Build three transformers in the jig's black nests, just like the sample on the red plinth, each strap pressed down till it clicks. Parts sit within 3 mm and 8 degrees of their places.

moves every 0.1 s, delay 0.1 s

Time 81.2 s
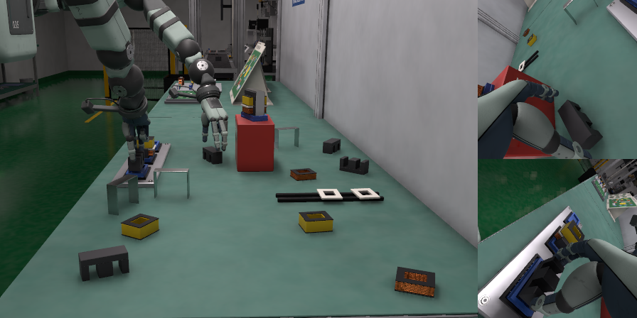C515 R441571519504600500496500600060t512504605i520576606m505576605r491536546e428466456 L483575561500600500452500588081t513510603i520411604m505410605r491466556e427478610

R500505501
R499505501
R498504500
R498502500
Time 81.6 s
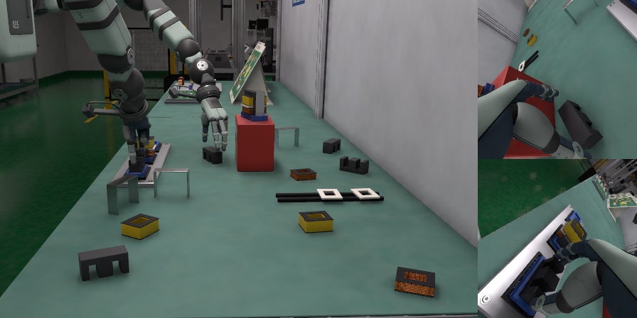C515 R441574519504600500496500600060t512504605i520576606m505576605r491536546e428468457 L483575561500600500452500588081t513510603i520411604m505410605r491466556e427478610

hold
hold
R499500500t501511500i500494500m500495500 L498507500t500492501i500503501m500503500
Rt501500500i500500501m500499500 L498514500t500489501i500507501m500507500
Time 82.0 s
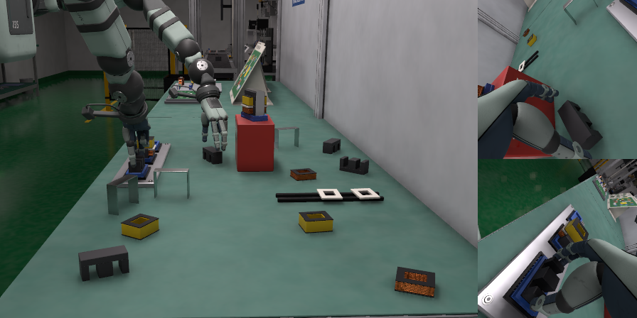C515 R441574519504600500496500600060t512504605i520576606m505576605r491536546e428468457 L483574561500600500452500588081t513510603i520411604m505410605r491466556e427478610

R499500500t500499500i500501500m500501500 L498514500t500487501i500510501m500510500
L499508500t500488500i500510500m500511500
R499499500t499500500i500501500m500501500 L499503500t500495500i500510500m500511500
R499497500t500499500i500501500m500501500 Lt500497500i500499500m501500500
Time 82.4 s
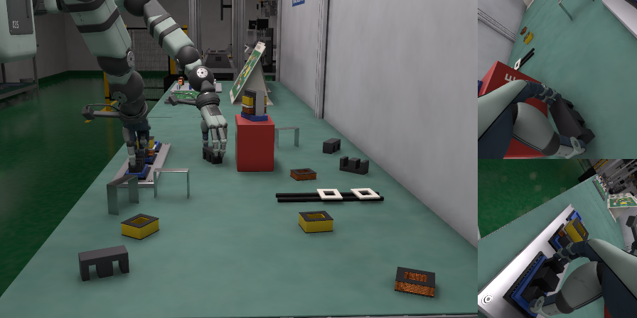C515 R441574519504600500496500600064t512502605i520577606m505578605r491536546e428468457 L483580561499600500452500588064t513497604i520422606m505420605r491466556e428483609

R499495500t500496500i500505500m500506500 Lt500488500i499502501m500502500r500500499
R499493500t500492499i500505500m500509500r500499504 Lt501478499i499506501m500505500r500500497
R498485498500501500500t501490499i500509499m500510500 Lt501475498i499511501m500510499
R499477494500503500500r501499504 L499498500m500511499
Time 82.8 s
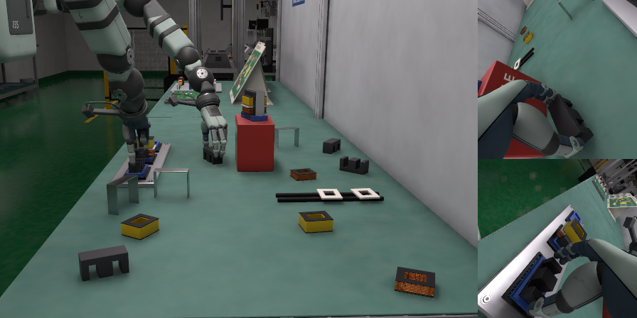C515 R441573519504600500496500600073t512498605i520582606m506583605r491536547e428467457 L483580561500600500452500588061t513495604i520422606m505421606r491466554e428483609

R500476484500505500500t501496499i500504499r501499504 L499495500t501477497i499513500m500513499r500500498
R500480475500506501500r500499504 L497490500r500500498
R501485469500507501500t500499500i500501500r500499504 L491483498500502499500r500500498
R501490467500508500500e480496473 L483478496500505499500r500500498e497481509
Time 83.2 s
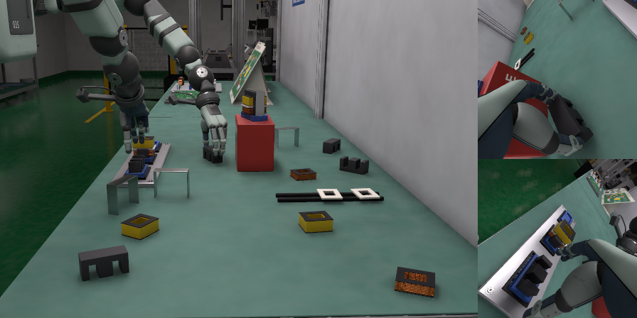C515 R442564513503600500502500600081t513490603i520589604m506589605r492534553e423460450 L482578561499600500452500588060t513494605i520422606m505422606r491466552e428481609

R502494467500508500500 L472474494500508500500
R502495467500508501500 L462471492500511500500t502476497m499512499r500499498
R503496467500508501500 L456471491500514500500
R502497467500509501500 L453472489500515500500
